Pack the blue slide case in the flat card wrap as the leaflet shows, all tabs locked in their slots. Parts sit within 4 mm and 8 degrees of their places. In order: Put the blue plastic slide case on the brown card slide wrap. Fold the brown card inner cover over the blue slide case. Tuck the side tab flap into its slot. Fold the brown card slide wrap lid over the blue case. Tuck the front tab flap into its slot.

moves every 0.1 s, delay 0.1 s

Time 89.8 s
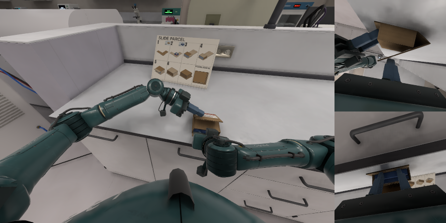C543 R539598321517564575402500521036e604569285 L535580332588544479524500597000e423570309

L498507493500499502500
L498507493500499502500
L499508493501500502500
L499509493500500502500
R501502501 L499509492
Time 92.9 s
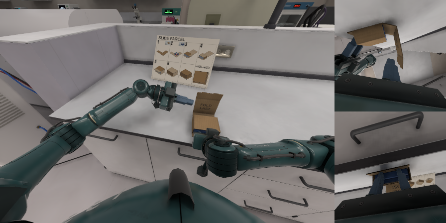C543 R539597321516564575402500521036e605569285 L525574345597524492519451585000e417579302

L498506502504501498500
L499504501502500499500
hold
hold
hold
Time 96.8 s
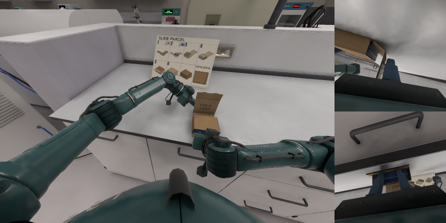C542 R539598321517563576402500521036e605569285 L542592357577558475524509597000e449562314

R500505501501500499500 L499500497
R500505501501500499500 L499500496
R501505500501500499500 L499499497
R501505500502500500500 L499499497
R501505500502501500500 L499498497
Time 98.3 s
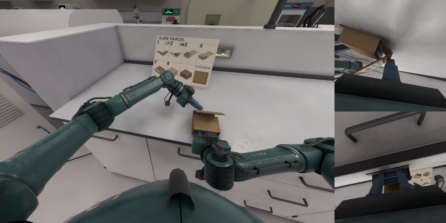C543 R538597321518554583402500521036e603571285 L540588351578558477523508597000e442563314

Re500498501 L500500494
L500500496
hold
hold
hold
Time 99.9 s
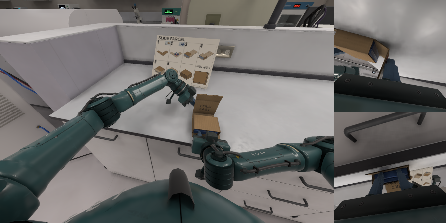C542 R538597321518553583402500521036e603570285 L541593355571566476524508597000e450559315

L500509501500501503500
R501508500 L500507501500500503500
L501506500
L501504500499500501500
hold
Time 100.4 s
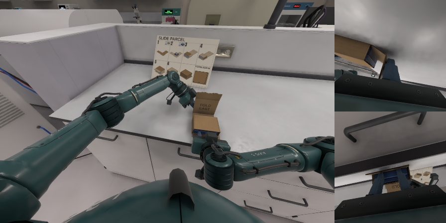C542 R538597322518553583402500521036e603570285 L541597356568569476524509597000e452559315

hold
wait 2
L500502500
L500502498
L499502497
L500501497
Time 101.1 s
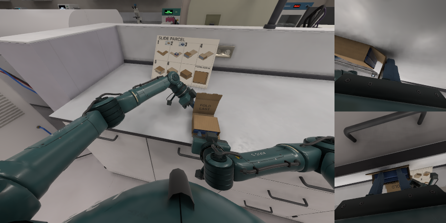C542 R539597322518553583402500521036e603570285 L541597355568569475525510596000e452560315

L500500496500500500500
L500499496500500499500
L500498496
L501498495499501499500
L501497495
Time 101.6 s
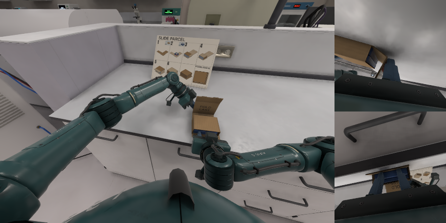C543 R538597321518553583402500521036e603570285 L541596355569568477523509597000e449560315

L501496494498501499500
L500496493498501498500
L500496493
L500497493499501499500
L500497493499501499500
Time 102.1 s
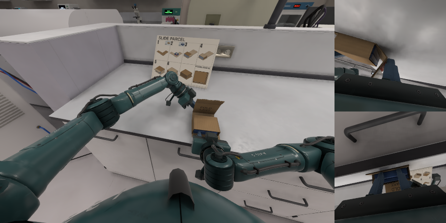C543 R538597321518553583402500521036e603570285 L541594353571567477523509597000e447561315

L500498493
L499498493499502499500
hold
L500501495
L500501496498501500500
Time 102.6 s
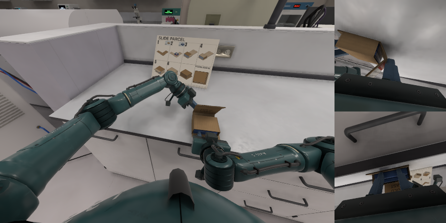C542 R538597321518553583402500521036e603570285 L540593352572565477524509597000e445561315

hold
L500502497
hold
hold
L500502497500501500500
L500501497502501500500
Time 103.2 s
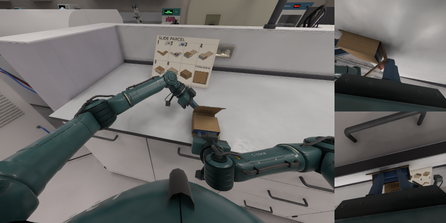C542 R538597321518553583402500521036e603570285 L540592351572565477523509597000e445562315

L500501496505501499500
L500500495507501499500e488500500
L500499494507501498500e487500500
L500499494508501498500
L501499494509501498500
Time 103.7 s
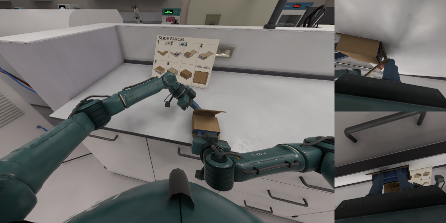C542 R538597321518553583402500521036e603570285 L540591350575565485523496597000e439562315

L501500493510500498500
L501500493510500498500
L501500493510501498500
L501501493510501497500
L501502493510501497500
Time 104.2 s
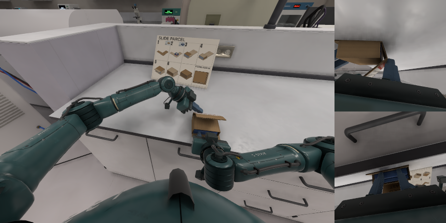C542 R538597321518553583402500521036e603570285 L540590349577564497521478595000e433563314

L501503493510501497500
L501504493509501498500
L501505493508501498500
L501505494508501499500
L501506495507501499500e494500499
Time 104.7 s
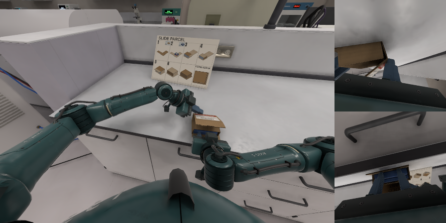C542 R538597321518553583402500521036e603570285 L540589347581558510519458589000e427565312

L502507495505501499500
L502507495504501500500
hold
hold
hold
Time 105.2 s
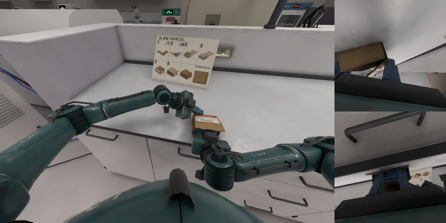C542 R538597321518553583402500521036e603570285 L540589346582555514518451586000e425565312

hold
L502507497
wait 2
R502506501497501500500 L502508498
R502504501496500500500 L501509498
R501501500495500501500
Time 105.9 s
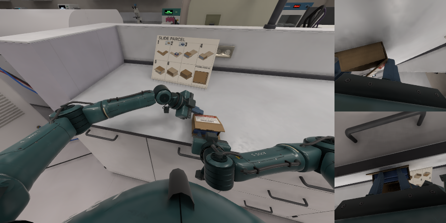C542 R538597321518554582402500521036e603570285 L540589346582555514518452586000e425565312

R501499498494500501500 L500510497
R500496496492500502500
R500495494489500502500
R499495491485499503500
R498496489483499503500e501491503
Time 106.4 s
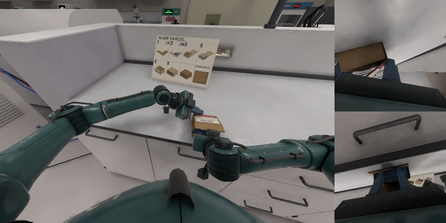C543 R538595318515568572402501520036e604568285 L539589346583555514518452586000e424565311

R497496488484499503500e502486506
R497494489485499503500e502481507
R498493489486499503500e504479506
R499492489487499503500e504479504
R499491490489499502500e503481504
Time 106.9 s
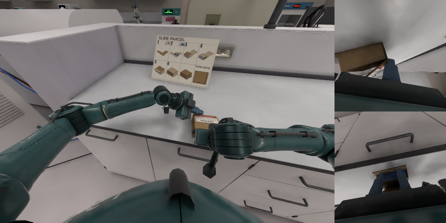C543 R537593312510584553402501518036e605561288 L539589346583555514518452586000e424565311

R499490491491499502500e501484503
R499489493492499501500e502481504
R499488494493499501500e501476504
R499486495495500501500e503474503
R499486496496500501500e501477502
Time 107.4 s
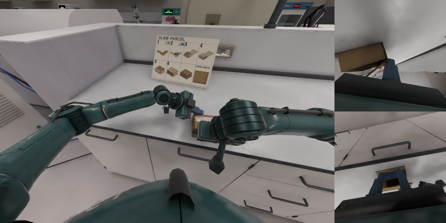C543 R536585308507591540401500517036e606548290 L539589346583555514518452586000e424565311

R499486497e500478502
R499486498e499481502
R500486499499500500500e500484501
R501487501e501485499
R502488504499500500500e504483497
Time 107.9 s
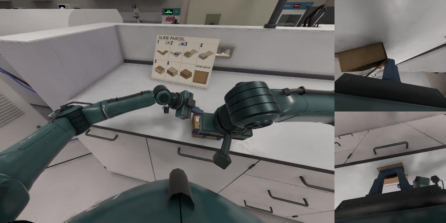C543 R536578307507592538401501516036e606538291 L539589346583555514518452586000e424565311

R502489506e503485497 L500509498499500502500
R501490508e501487498
R501492509e503487497
R502496509e502491497
R502500509e503494497
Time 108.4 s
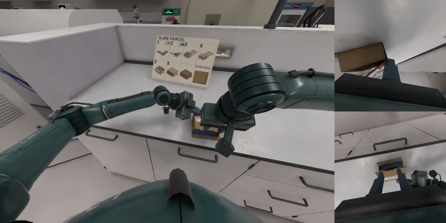C543 R537574311507593537401501516036e608532289 L540589346583554514517452586000e424565311

R502502509
R502504508
R501505507
R501504506
L500509498
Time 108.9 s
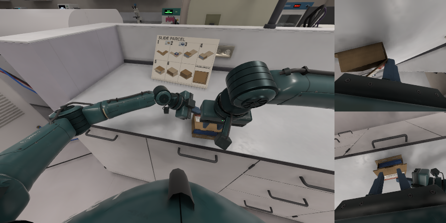C543 R537575314507593537401501516036e608531288 L539589346583554514517452586000e424565311

R501501501
hold
hold
R500501501
R500503502
R500505503
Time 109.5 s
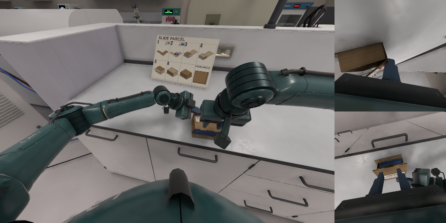C543 R537576315507593537401501517036e608532288 L539589346583554514517452586000e424565311

R501506503
R501506503
R501506501
R500506500
R500505499
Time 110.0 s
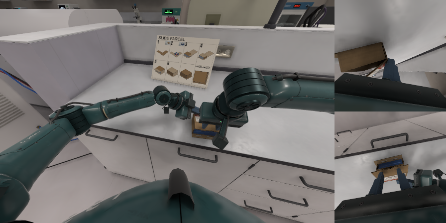C543 R538578316507593537401501517036e609533288 L539589346583554514517452586000e424565311

R499505499
R500506498
R500506498
R500506498
R500506499
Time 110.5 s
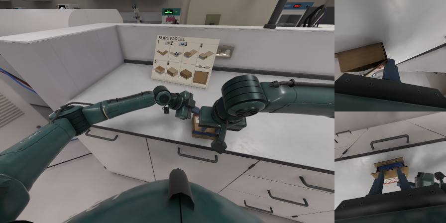C543 R538581315507593537401501517036e609535289 L540589346583554514517452586000e424565311

R500506499
R500506499
R500506499
R500506499
R500507499
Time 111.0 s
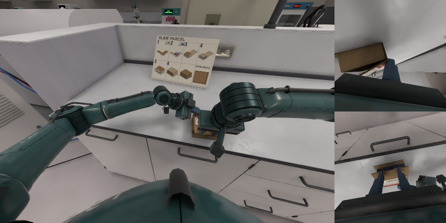C543 R537584314507593537401501516036e609537289 L539589346583554514517452586000e424565311

R500507499
R500506499
R500506499
R500506500
R501507500
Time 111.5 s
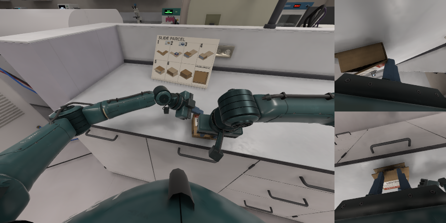C543 R537587313507593537401501516036e608539289 L539589346583554514517452586000e424565311

R501507500
R501507500
R500506501
R500506501
R500506501
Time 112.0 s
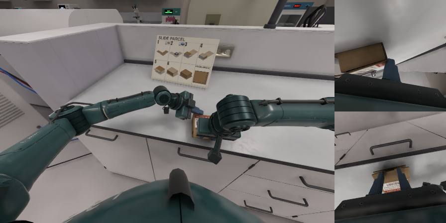C543 R537591313507593537401501517036e609541289 L539589346583554514517452586000e424565311

R501506502
R501506502
R500506502
R500507502
R500507502
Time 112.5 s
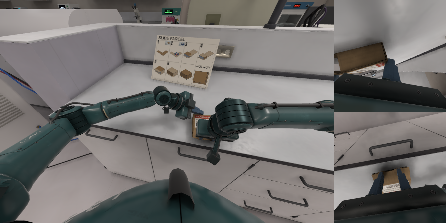C542 R537593314507592538401501517035e609542289 L540589346583555514517452586000e424565311

R501506503
R501506503
R501506503499500500500
Re500499500
R500504502
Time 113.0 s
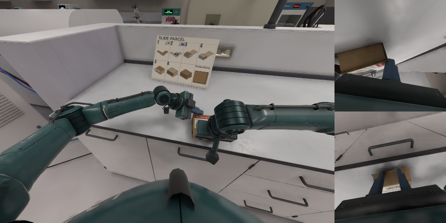C542 R538595315506592538401500516036e609543288 L540589346583555514517452586000e424565311

R500503503
hold
R500502503
R500502504
R500501504
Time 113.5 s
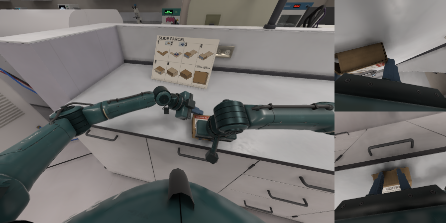C542 R538595316507593537401500516035e609543288 L539590346583555514517452586000e424565311

hold
hold
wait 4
R501501504
hold
R501501505
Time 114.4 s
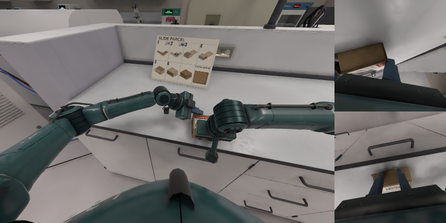C542 R538596316506593536401501516036e609543288 L539590346583555514517452586000e424565311

R501500506
R501500506
R501500506
R501499506
R501499507
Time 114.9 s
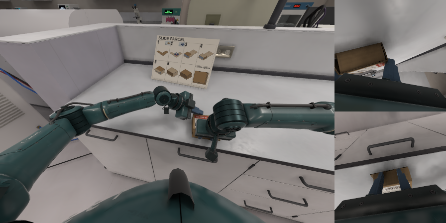C542 R538596317506593536401501516036e609543288 L540590346583554515517452586000e424565311

hold
R502501507
hold
R500501501500500500500 L500501501500500500500
hold
R500501501
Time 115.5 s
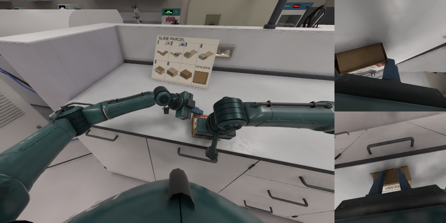C542 R538595317506593536401500516036e609543288 L540590346583554515516451586000e424566311

hold
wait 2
R500502501 L500502499
R500503500 L501503499
R500505499 L501504500
R501506499 L501505500
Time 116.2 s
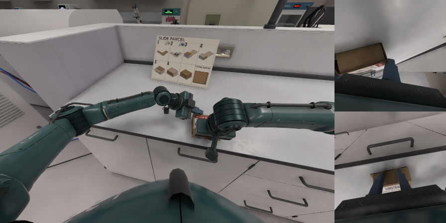C543 R538596317506593536401500516036e609543288 L540590346583554515516451586000e424566311

R501506500
R501505500 L500505499
hold
R501502501
R501501502
R501500503
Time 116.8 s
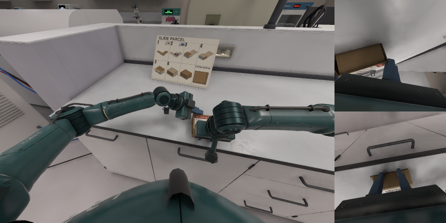C543 R538597316506593536401500515036e609544288 L540590346583554515516451586000e424566311

R501499504
R500498505
R501499505
R501499506
R501500506 L500505498
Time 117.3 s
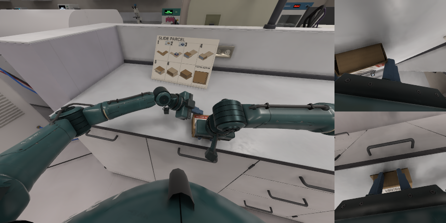C542 R538597317506593535401500515036e609544288 L540590347583554515516451586000e424566311

R501501506
hold
R502501506 L500505496
R502501507
hold
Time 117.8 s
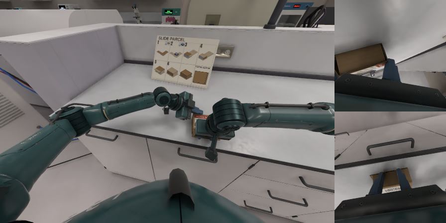C542 R538597317506594535401501515036e609544288 L540590347583553516515450585000e424566311

hold
hold
L500505495
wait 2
R501501505
R501500503
R501499501
R501497500
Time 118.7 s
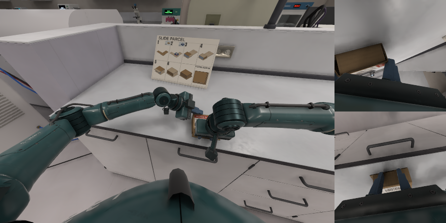C543 R538596317506593535401500515036e609544288 L539590347583553516515450586000e424566311

R500496501
R500496502
R501497504
R501497505
R501498507
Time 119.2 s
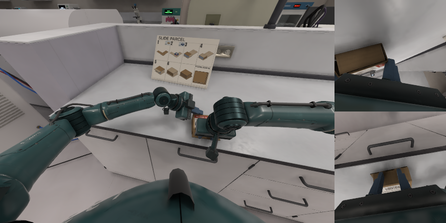C543 R538595317506593535401501515036e609543288 L539590346583553516515450585000e424566311

R501499506
R501500506
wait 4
R501502504500501500500
R501502503
R501503501499501500500
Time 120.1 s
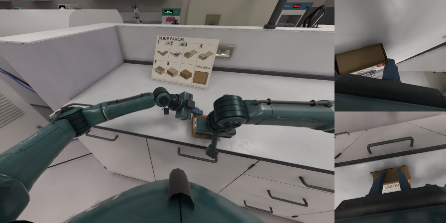C542 R538595318506594534401501515036e609543288 L539590346583553516515450585000e424566311

R501503500498501501500
R501504499498501501500
R501504498497501501500
R500504497496501500500
R500504497496500501500
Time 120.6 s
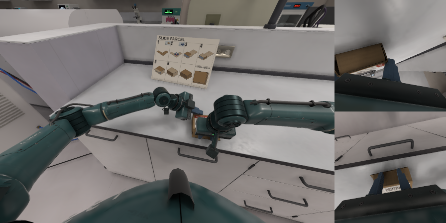C543 R538596316505595531401500516036e609544288 L539590346583553516515450586000e424566311

R499505497495500501500
R500505497495500501500
R499504497495500501500
R499503497495500501500
R499503497496501500500
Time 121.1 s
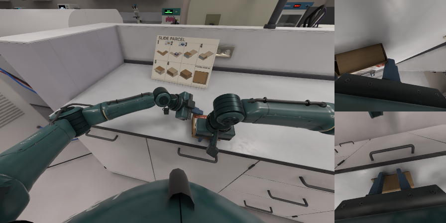C543 R538598314503597522401500516036e609545288 L539590346583553516515451586000e424566311

R500503498497501500500
hold
hold
R500500500
hold
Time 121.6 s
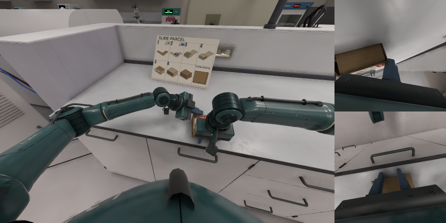C543 R537599313503598518401500517036e609545288 L539590346583553516516451586000e424566311

hold
hold
R500501500
R500501499
R499502497
R499502497
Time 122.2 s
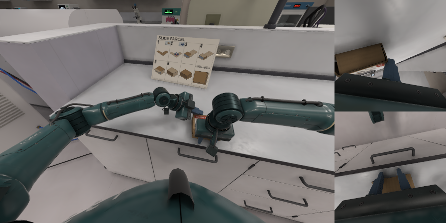C543 R537599313503598518401500517036e609545288 L539590346583553516516451586000e424566311

R500501497
hold
hold
R500501502
R501500503
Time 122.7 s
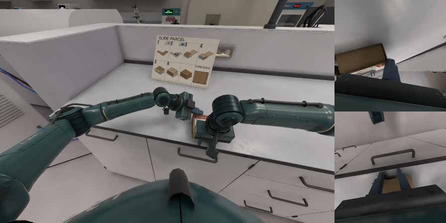C543 R537600312503598518401500517036e609546288 L539590346583553515516451586000e424566311

R501499505
R501499507
R502500507
R502500507e500497500
R501499507e499496501
